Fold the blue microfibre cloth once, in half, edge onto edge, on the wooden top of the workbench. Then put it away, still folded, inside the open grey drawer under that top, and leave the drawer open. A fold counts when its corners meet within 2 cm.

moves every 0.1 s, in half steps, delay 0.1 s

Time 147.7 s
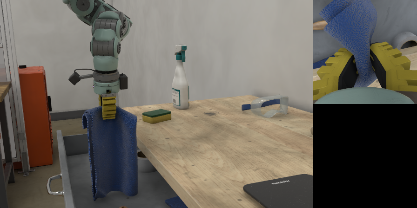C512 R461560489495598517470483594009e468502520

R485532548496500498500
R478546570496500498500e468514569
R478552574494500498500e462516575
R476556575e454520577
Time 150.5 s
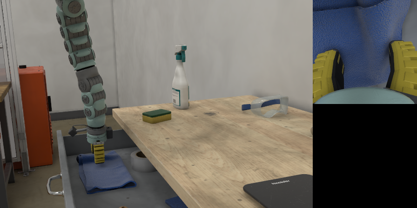C512 R439617556495598517470483594062e433525550

hold
hold
hold
R500494500e502494498
R500484500e500484498
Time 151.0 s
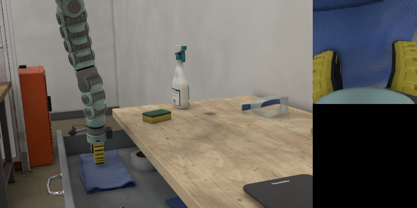C512 R439617556495598517470483594062e433525550

R500470502e500470498
R500458500e498458502
R500446500e494450508
R500442500e490446512
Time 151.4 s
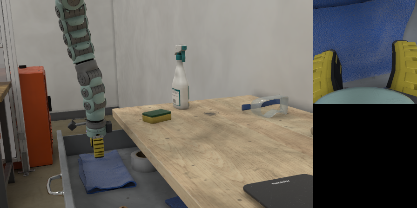C512 R440608556495599516470483594062e432517551

R498448502e494450508
R498454502e500456502
R500458498e502458498
R500456500e500456500
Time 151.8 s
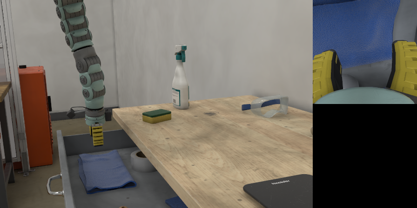C512 R439597557495598517470483594062e431507552

R500456500e500456500
R500456500e500456500
R500458500e502458498
R500458500e502458498
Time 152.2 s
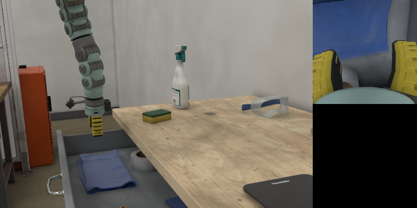C512 R439589557495598517470483594062e431498552

R500458500e502458498
R500456500e500456500
R500456500e500456500
R500464500e506462492
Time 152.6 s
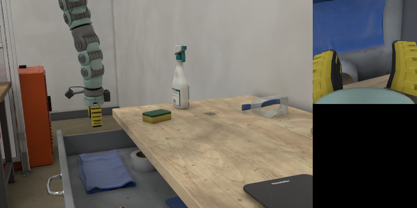C512 R440580557495598517470483594062e431489552

R498476500e512472484
hold
hold
hold
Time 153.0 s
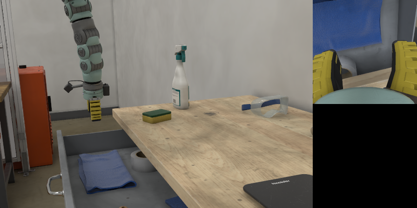C512 R439577556495599516470483594062e433485549

R502498502
hold
R502498494
R509488468494500498500
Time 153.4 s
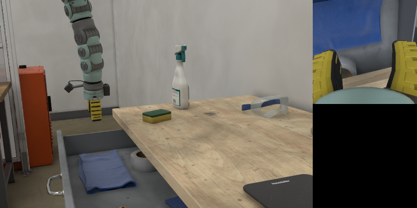C512 R439577556495598517470482594062e433485550

R517476440490500498500e476488499
R524470427488500498500e476486493
R526468421488500496500e486488490
R528468421486500496500
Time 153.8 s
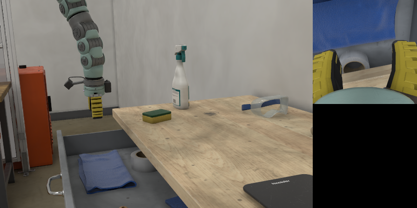C512 R444571543497600510470490595062e429483549

R524468423486500496500
R522472428488500498500
R517476438490500498500
R513486460
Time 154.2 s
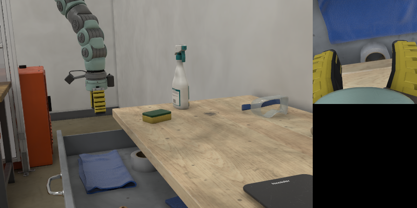C512 R449565528500600501469499595062e428481546

R502494484
hold
hold
hold
R500504500
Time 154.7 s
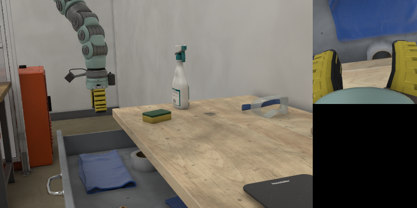C512 R449564526500600500469499595062e428481545

R500514500e502514504
R500526500e500526504
R500536500e498538504
R500546500e500544500
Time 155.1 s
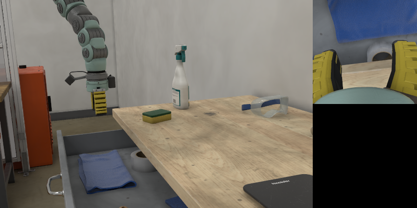C512 R449568526500600500470500595062e428486545

R500556500e502550496
R500554500e502550496
R500550500e500548498
R500546502e500546500
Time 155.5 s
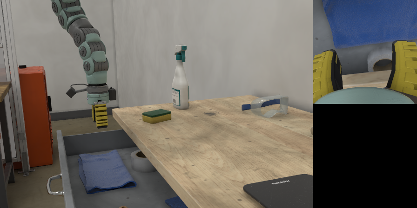C512 R449579526500600500469500595062e429496544

R500546500e500546500
R500546500e500546500
R500546500e498546500
R500544500e498546502
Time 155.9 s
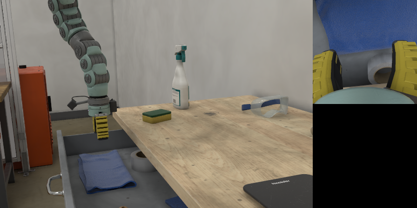C512 R449589526500600500469500595062e429506544

R500548500e500546502
R500550500e500548500
R500548500e500548500
R500544500e498544502
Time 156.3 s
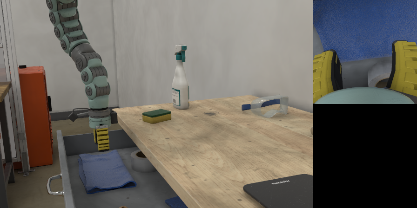C512 R449599526500600500469500595062e429516544

R500544500e498544502
R500546500e500546500
R500544500e498544502
R500534500e496540508
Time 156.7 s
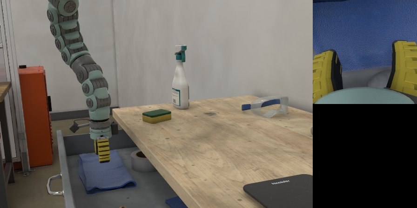C512 R449608526500600500469500595062e429525544

R500522500e496526506
hold
hold
hold
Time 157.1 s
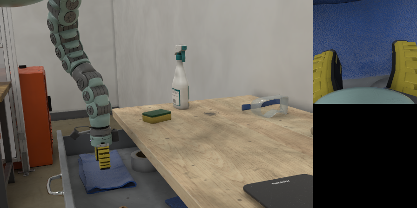C512 R449612526500600500469500595062e428529545

hold
R500524500
R500544500
R500548498
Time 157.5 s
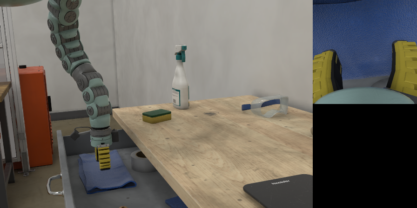C512 R449615526500600500469500595062e430531543

R500534500
R498518502
hold
R500500498500500500497
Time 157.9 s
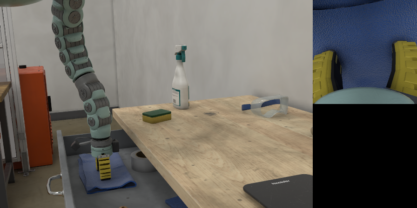C512 R449621526500600500469500595062e432533540

hold
hold
hold
hold
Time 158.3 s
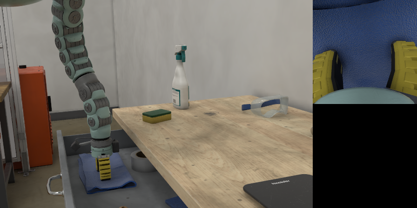C512 R449621526500600500469500595060e432533540

hold
R500504502
R500508502
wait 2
R500502500500500500490
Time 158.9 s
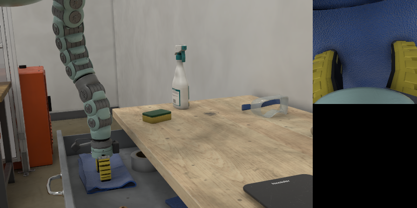C512 R449622526500600500470500595060e432534539

R500504500500500500490
R500502500500500500490
R500502500500500500510
hold
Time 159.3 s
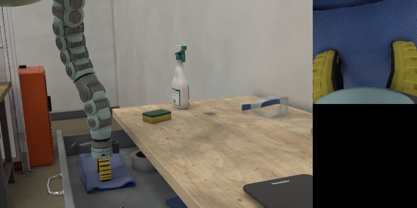C512 R449622526500600500470500595053e433534539

R498504502500500500508
hold
hold
hold
